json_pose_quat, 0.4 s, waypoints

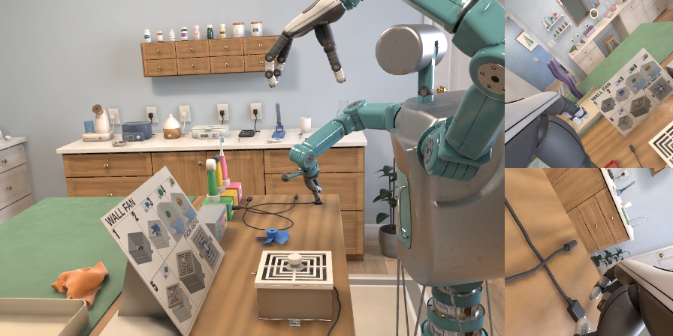R 369 -449 19, -35 -1 -94, 2 -100 0, 19, tips 17 23 106, 17 71 108, 7 43 74. L 376 377 516, 0 0 -100, -100 0 0, 96, tips 15 12 123, 21 -106 124, 4 -106 125. Base. Camera 348 1265 580, 14 -96 -25, -99 -14 -5
{"right": {"position": [0.369, -0.449, 0.019], "rotation": [0.002, 0.984, 0.011, -0.175], "gripper": 0.019, "thumb": [0.017, 0.023, 0.106], "index": [0.017, 0.071, 0.108], "middle": [0.007, 0.043, 0.074]}, "left": {"position": [0.376, 0.377, 0.516], "rotation": [0.000, -0.707, 0.707, -0.002], "gripper": 0.096, "thumb": [0.015, 0.012, 0.123], "index": [0.021, -0.106, 0.124], "middle": [0.004, -0.106, 0.125]}, "base": [0.000, 0.000, 0.000]}

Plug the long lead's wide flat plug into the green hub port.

{"right": {"position": [0.373, -0.450, -0.004], "rotation": [0.002, 0.985, 0.011, -0.175], "thumb": [0.016, 0.023, 0.106]}}
